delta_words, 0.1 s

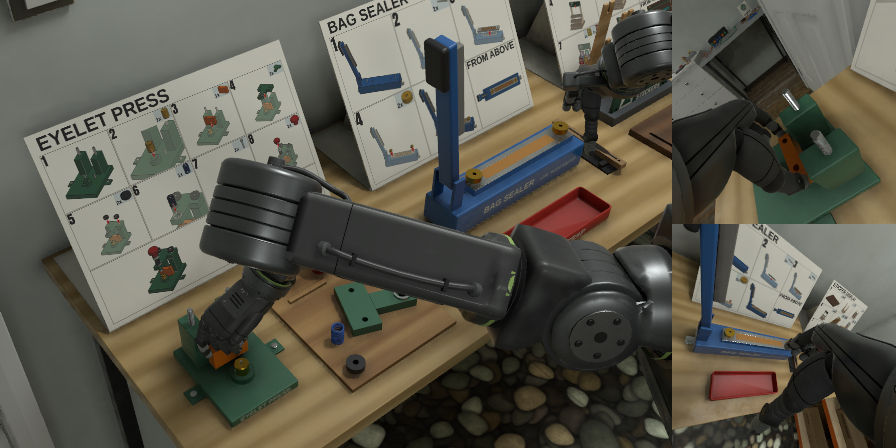R 339 660 909, 0 100 0, -5 0 100, 81, tips 13 -10 103, 18 89 104, 3 89 105, -11 90 102, -24 88 86. L -138 882 711, -9 99 11, 78 0 62, 33, tips 13 -6 105, 13 -67 105, 5 -38 53, -8 -36 47, -18 -35 42. Base. Camera 939, 1 68 73, 100 -1 0

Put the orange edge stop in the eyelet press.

R right 0 L right 1 down 5 tipaway 0 close 15t501477496i502522495r500500500l500500500 B500500500
